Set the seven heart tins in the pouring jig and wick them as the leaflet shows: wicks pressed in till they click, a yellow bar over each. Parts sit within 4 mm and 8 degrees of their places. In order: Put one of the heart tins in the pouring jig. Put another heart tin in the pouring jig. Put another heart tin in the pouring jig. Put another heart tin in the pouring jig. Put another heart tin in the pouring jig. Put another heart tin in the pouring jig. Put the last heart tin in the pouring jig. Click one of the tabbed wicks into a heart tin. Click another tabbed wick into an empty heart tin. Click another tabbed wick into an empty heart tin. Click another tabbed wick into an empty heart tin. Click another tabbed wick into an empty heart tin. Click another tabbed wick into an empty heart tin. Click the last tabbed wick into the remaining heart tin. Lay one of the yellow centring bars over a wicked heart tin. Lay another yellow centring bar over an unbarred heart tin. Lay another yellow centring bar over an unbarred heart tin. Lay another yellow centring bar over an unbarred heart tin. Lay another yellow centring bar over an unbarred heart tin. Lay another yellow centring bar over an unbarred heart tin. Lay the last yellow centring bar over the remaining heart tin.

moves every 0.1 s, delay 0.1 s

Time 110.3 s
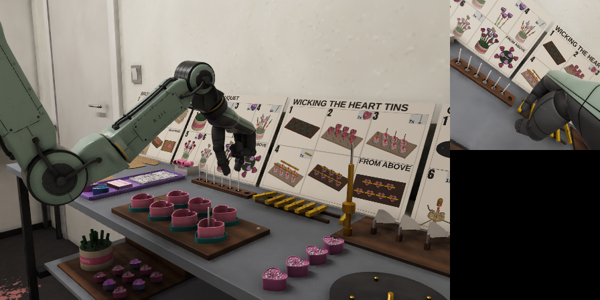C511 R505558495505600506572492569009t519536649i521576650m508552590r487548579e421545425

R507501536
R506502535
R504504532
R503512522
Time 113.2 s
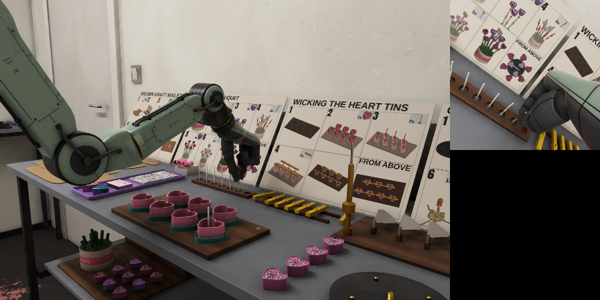C511 R509569518505600507572491569000t520547649i522565650m508552586r487549575e426540436

Rm500500496r500500497
R500499500
R500496500m500500497r500501497
R500491500
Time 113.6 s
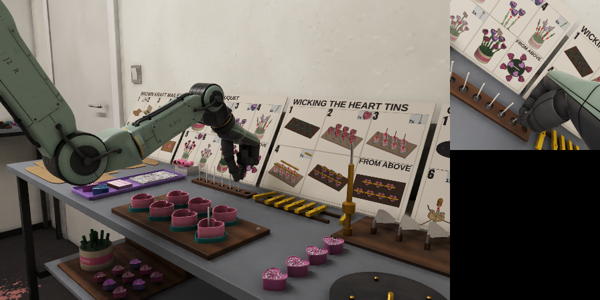C511 R509569518505600507572491569000t520548649i522565650m508552581r487549572e426540436

R500486501m500501498r500501498
R499481501
R497477497
R495476492
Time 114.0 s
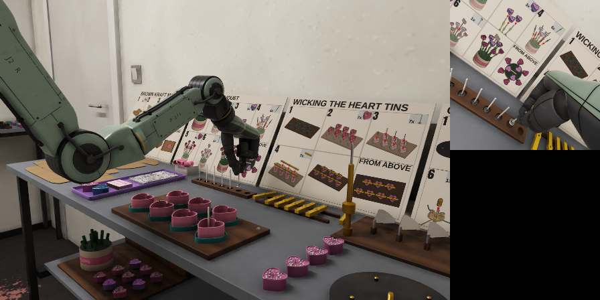C511 R509564518505600507572491569000t520548649i522565650m508553579r487550569e427539437

R491484481
R487493472
R485498467
R484499464
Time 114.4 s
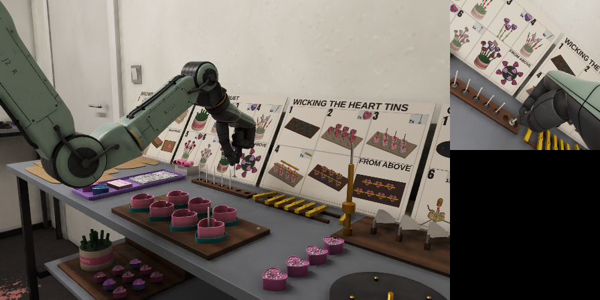C511 R505556511506600507572491569000t520548649i522565650m508553579r487550569e425541433

R483499463
R483499464
R483499463
R484500463
